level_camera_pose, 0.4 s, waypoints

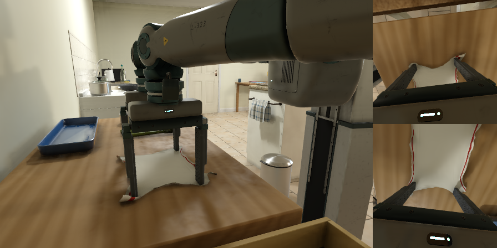R -99 222 595, 0 100 0, -94 0 -33, 126. L -40 222 399, 0 100 0, -94 0 -34, 124. Base. Camera 235, 0 24 97, 100 2 0
R475555399500600500406500467126 L490555350500600500406500466124 B500500500

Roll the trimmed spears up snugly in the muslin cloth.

R475556398500600500406500467123 L490556350501600499406500466121
